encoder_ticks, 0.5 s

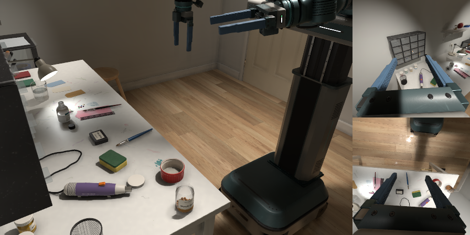R joints 2 63 88 0 -90 -2, 602 -185 1139, 0 0 -100, 0 100 0, 80. L joints 20 71 110 78 -47 98, 808 263 1339, 88 -44 -16, -45 -89 0, 80. Torso joints 888. Camera 1260 775 1500, -47 -71 -52, -84 54 1
2066,63,88,2048,1023,2030,80,2274,71,110,2932,1512,3168,80,888

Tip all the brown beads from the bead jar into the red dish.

2066,63,88,2048,1023,2030,80,2274,71,110,2931,1512,3168,80,843
